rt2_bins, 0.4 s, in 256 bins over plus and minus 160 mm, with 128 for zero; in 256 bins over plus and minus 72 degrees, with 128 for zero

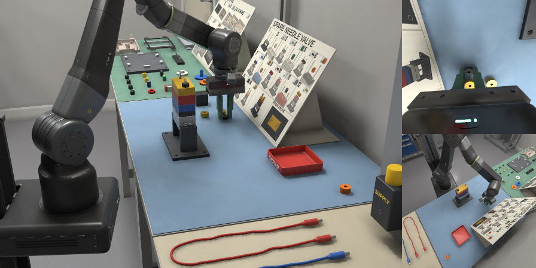R 491 272 18, 0 0 -100, -98 -20 0, 18. Base. Camera 363 -1150 598, 3 91 -41, 100 -4 -1

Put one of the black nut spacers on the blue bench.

0 128 127 124 128 128 128 219 128 128 128
